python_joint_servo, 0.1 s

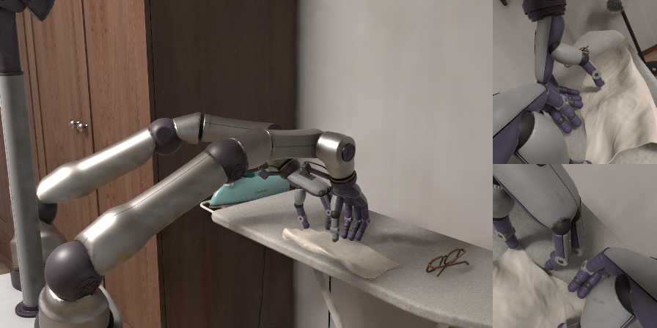R joints -11 59 43 -16 58 -9, 699 -165 903, -21 -9 -97, 90 37 -23, 46, tips 17 21 137, 25 82 138, 5 83 138, -15 83 134. L joints -21 65 42 15 44 -50, 694 -63 902, 9 -14 -98, -52 84 -17, 50, tips 16 -19 137, 26 -85 138, 6 -85 138, -15 -85 134. Camera -211 -1342 1488, 46 85 -26, 88 -48 -1
right.servo_j([-0.195, 1.035, 0.758, -0.287, 1.013, -0.155])
right.gripper.move(0.046)
right.move_thumb(0.017, 0.021, 0.137)
right.move_index(0.025, 0.082, 0.138)
right.move_middle(0.005, 0.083, 0.138)
right.move_ring(-0.015, 0.083, 0.134)
left.servo_j([-0.365, 1.131, 0.737, 0.270, 0.774, -0.874])
left.gripper.move(0.050)
left.move_thumb(0.016, -0.019, 0.137)
left.move_index(0.026, -0.085, 0.138)
left.move_middle(0.006, -0.085, 0.138)
left.move_ring(-0.015, -0.085, 0.134)

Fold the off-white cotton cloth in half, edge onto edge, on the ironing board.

right.servo_j([-0.193, 1.046, 0.750, -0.286, 1.021, -0.157])
right.gripper.move(0.050)
right.move_thumb(0.017, 0.020, 0.137)
right.move_index(0.025, 0.088, 0.139)
right.move_middle(0.005, 0.086, 0.139)
right.move_ring(-0.015, 0.082, 0.134)
left.servo_j([-0.368, 1.108, 0.798, 0.281, 0.737, -0.885])
left.move_thumb(0.017, -0.018, 0.137)
left.move_middle(0.005, -0.085, 0.138)
